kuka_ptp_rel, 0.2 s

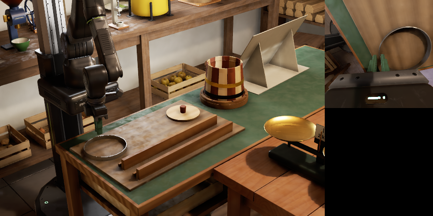R joints 14 44 100 0 40 -88, 447 -164 55, -8 2 -100, 96 -28 -9, 11. Torso joints 496. Base. Camera 1838 -976 936, -70 56 -45, 64 77 -4

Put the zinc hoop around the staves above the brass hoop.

PTP_REL {A1 0.00, A2 2.10, A3 0.21, A4 0.01, A5 -2.32, A6 0.00}
